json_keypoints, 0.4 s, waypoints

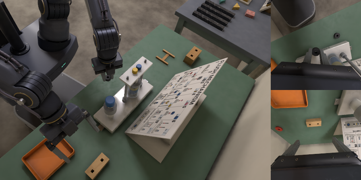R 553 -228 183, 56 -8 -83, 15 99 0, 110. L 452 61 113, -1 0 -100, 59 81 0, 24. Base. Camera 714 -297 758, -17 49 -86, 86 50 11
{"right": {"points": [486.5, -217.7, 282.5, 543.7, -292.0, 183.4, 563.2, -163.5, 183.5]}, "left": {"points": [452.9, 60.2, 233.2, 465.2, 78.5, 113.2, 439.1, 42.8, 113.2]}, "base": [0.0, 0.0, 0.000]}

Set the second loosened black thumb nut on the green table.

{"right": {"points": [486.4, -217.9, 282.6, 543.6, -292.2, 183.5, 563.1, -163.7, 183.6]}, "left": {"points": [437.9, 63.2, 179.9, 454.3, 68.1, 59.8, 420.1, 58.8, 60.0]}}
